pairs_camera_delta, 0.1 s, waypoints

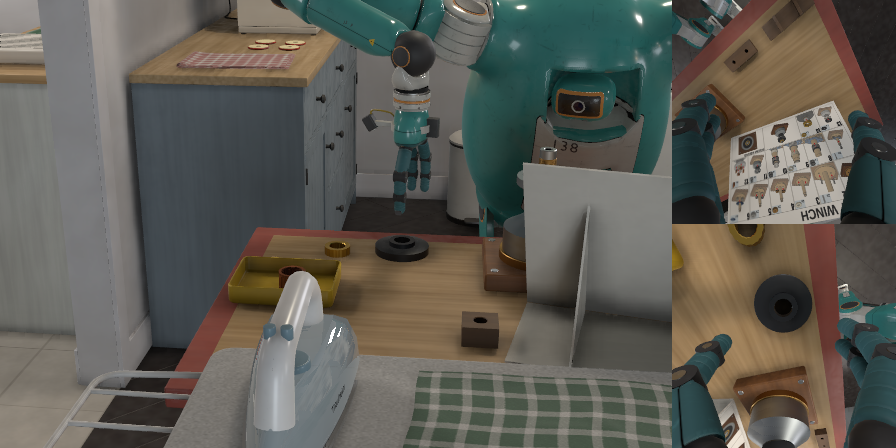R 123 -51 1559, 0 94 35, 32 -34 88, 105, tips 0 -62 145, 12 60 147, -12 61 147. L 631 -183 1347, 0 94 35, 70 25 -67, 126, tips 0 75 145, 12 -74 147, -12 -74 147. Camera 610, 0 -94 -35

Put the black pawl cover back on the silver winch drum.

R: position x=-10 y=+44 z=+23 rotation rx=-0.2 ry=+0.2 rz=+0.3 grip=+1 thumb thumb_x=+0 thumb_y=-1 thumb_z=+0 index index_x=+0 index_y=+1 index_z=+0 middle middle_x=+0 middle_y=+0 middle_z=+0 | L: position x=+0 y=+0 z=+0 rotation rx=-0.7 ry=+0.0 rz=+0.1
